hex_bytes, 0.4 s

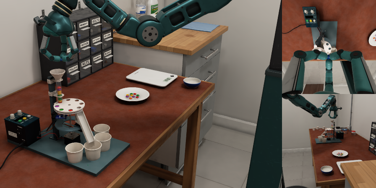R -250 381 1091, 1 100 0, 87 -1 50, 7, tips 0 -13 136, 10 6 136, -10 6 136. Camera 671, 1 41 91, 100 -2 0

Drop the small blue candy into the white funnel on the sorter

6CC6F68E08048057D9FFF800800800800800800800800800
